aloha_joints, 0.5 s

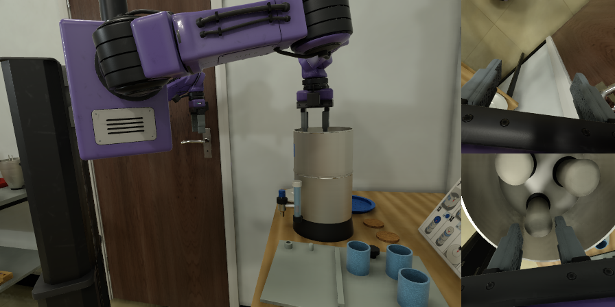R joints 100 25 83 82 65 107 -22, 551 -79 310, 0 0 -100, 70 -72 0, 45. L joints 149 111 46 136 -36 -145 89, 326 385 313, 0 0 -100, 0 100 0, 94. Torso joints 847. Base. Camera 47 -699 398, 35 92 -17, 93 -37 -6
[2.593, 1.931, 0.802, 2.365, -0.624, -2.531, 1.562, 1.00, 1.740, 0.436, 1.445, 1.434, 1.133, 1.870, -0.379, 0.48, 0.847, 0.000, 0.000, 0.000]

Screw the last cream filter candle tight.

[2.593, 1.932, 0.801, 2.366, -0.625, -2.531, 1.561, 1.00, 1.710, 0.439, 1.436, 1.444, 1.126, 1.834, -0.443, 0.48, 0.847, 0.000, 0.000, 0.000]
